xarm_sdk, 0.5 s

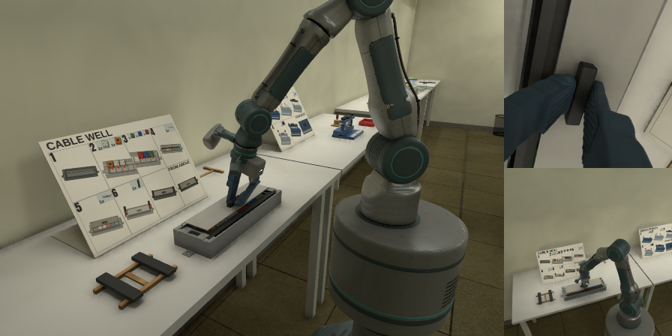R 347 306 70, 26 6 -96, 93 23 27, 14. Base. Camera -299 871 469, 67 -66 -34, -70 -71 0
arm.set_servo_cartesian([346.9, 305.9, 70.1, 164.2, 0.1, 103.7])
arm.set_gripper_position(132)
base.move(0.0, 0.0, 0.0)

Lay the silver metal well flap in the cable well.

arm.set_servo_cartesian([346.2, 308.1, 66.4, 164.3, 0.2, 103.2])
arm.set_gripper_position(0)
base.move(0.1, -0.2, 0.0)
